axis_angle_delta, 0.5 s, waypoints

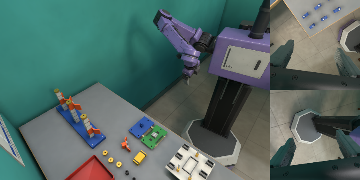R 254 -221 192, -49 -1 -87, -86 16 48, 94. L 631 312 229, 1 -1 -100, -77 -64 0, 94. Base. Camera 1062 1 758, -59 -49 -64, -60 80 -6

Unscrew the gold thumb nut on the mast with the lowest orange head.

right position: 0.1 -0.1 0.0; rotation: 0.56 0.83 -0.08 0.1
left position: 0.2 -0.3 -0.1; rotation: 0.67 0.75 0.00 0.5
base: 5.8 -0.6 -11.8
